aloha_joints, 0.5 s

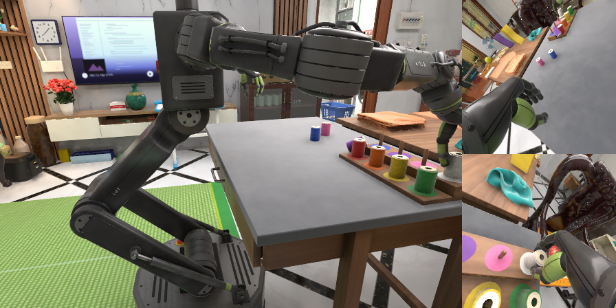R joints 72 62 -77 88 54 -59 51, 579 -403 816, 1 0 -100, 96 -30 1, 30, tips 15 25 124, 24 70 125, 7 70 125, -10 43 56, -22 42 51. L joints 89 112 -90 131 108 -51 -29, 304 356 892, 7 -6 -100, -76 65 -9, 30, tips 15 -25 124, 21 -69 126, 4 -69 125, -12 -69 122, -28 -72 109. Torso joints 319. Base. Camera -14 -855 1041, 16 93 -33, 98 -18 -2
[1.560, 1.961, -1.577, 2.286, 1.890, -0.886, -0.503, 0.31, 0.015, -0.025, 0.124, 0.021, -0.069, 0.126, 0.004, -0.069, 0.125, -0.012, -0.069, 0.122, -0.028, -0.072, 0.109, 1.250, 1.085, -1.348, 1.528, 0.934, -1.034, 0.886, 0.31, 0.015, 0.025, 0.124, 0.024, 0.070, 0.125, 0.007, 0.070, 0.125, -0.010, 0.043, 0.056, -0.022, 0.042, 0.051, 0.319, 0.000, 0.000, 0.000]

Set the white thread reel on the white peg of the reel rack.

[1.560, 1.960, -1.577, 2.286, 1.890, -0.886, -0.503, 0.31, 0.015, -0.025, 0.124, 0.021, -0.069, 0.126, 0.004, -0.069, 0.125, -0.013, -0.069, 0.122, -0.028, -0.072, 0.109, 1.243, 1.084, -1.349, 1.523, 0.931, -1.024, 0.887, 0.38, 0.015, 0.021, 0.124, 0.024, 0.074, 0.125, 0.007, 0.074, 0.125, -0.011, 0.044, 0.055, -0.021, 0.041, 0.051, 0.319, 0.000, 0.000, 0.000]
